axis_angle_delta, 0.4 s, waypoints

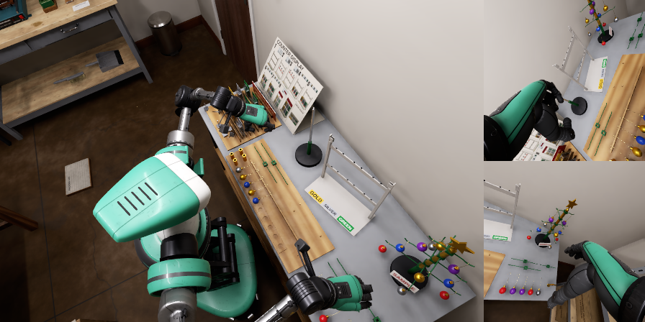R 506 -309 433, 0 0 -100, 100 0 0, 96, tips 15 -12 123, 21 106 124, 4 106 125, -13 107 122, -28 104 102. L 385 271 383, 9 10 -99, -96 26 -6, 21, tips 16 -20 107, 17 -69 107, 6 -43 74, -10 -40 66, -21 -39 60. Base. Camera 354 -392 1301, -5 51 -86, 98 -12 -13

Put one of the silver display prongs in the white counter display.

right position: 0.0 0.0 0.0; rotation: -0.87 -0.46 -0.19 0.1
left position: -3.9 7.5 -5.4; rotation: 0.36 -0.23 -0.90 10.4; gripper: 1.5; thumb: 0.1 -0.6 -0.2; index: 0.1 0.4 -0.1; middle: 0.0 0.0 -0.1; ring: 0.0 0.0 0.0; little: 0.0 0.0 0.0
